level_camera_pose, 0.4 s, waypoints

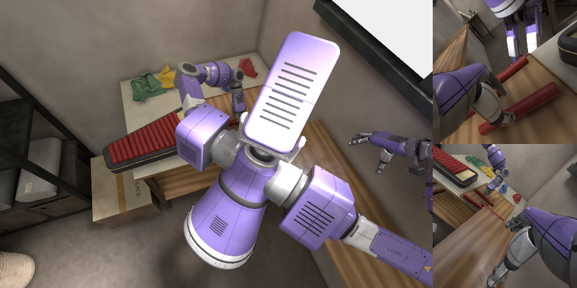R 500 634 325, 0 100 0, -43 0 90, 96, tips 15 -12 123, 21 106 124, 4 106 125, -13 107 122. L 110 936 725, 0 100 0, -29 0 96, 24, tips 15 -20 125, 15 -74 125, 6 -43 74, -10 -40 66. Base. Camera 1006, 0 86 51, 100 0 0
R625658331500600500457500590096t500500500i500500500m500500500r500500500 L528734431500600500471500596024t500500500i500500500m500500500r500500500 B500500500

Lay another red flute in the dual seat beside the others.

L528744431500600500471500596024m500500499r500500499
